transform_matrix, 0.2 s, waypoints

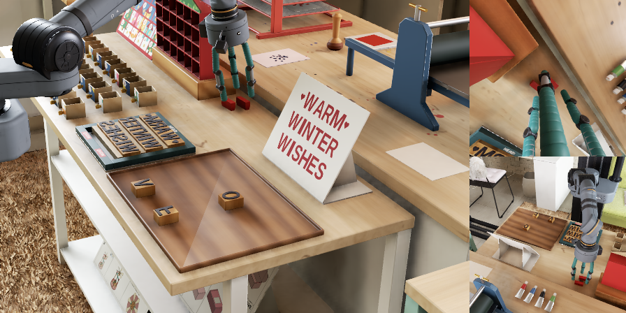R 721 173 50, 18 2 -98, 98 10 18, 63. Base. Camera -115 -1456 766, 41 80 -44, 89 -45 1
matrix: -0.102 0.979 0.179 0.721 0.995 0.099 0.021 0.173 0.003 0.180 -0.984 0.050; gripper: 0.063
base: 0.000 0.000 0.000

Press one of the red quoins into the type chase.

matrix: -0.101 0.979 0.179 0.721 0.995 0.099 0.021 0.173 0.003 0.180 -0.984 0.050
